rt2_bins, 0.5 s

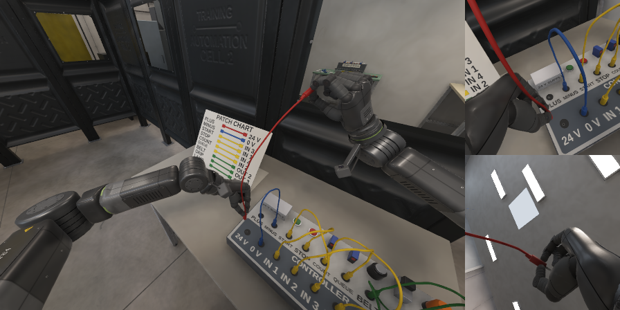R 464 -171 1304, 65 70 28, -60 25 76, 1, tips 19 34 107, 19 55 108, 7 45 63, -10 43 56, -22 42 51. L 398 -42 938, -26 -27 -93, -67 74 -3, 0, tips 15 -36 125, 16 -53 126, 6 -45 63, -10 -43 56, -22 -42 51. Base. Head 0 34. Camera 105 -2 1388, 80 0 -61, 0 -100 0

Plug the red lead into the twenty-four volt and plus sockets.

0 114 113 100 126 128 114 255 128 128 128 128 128 128 128 128 128 128 128 128 128 128 128 115 123 113 135 129 122 254 128 128 128 128 128 128 128 128 128 128 128 128 128 128 128 128 128 128 128 128
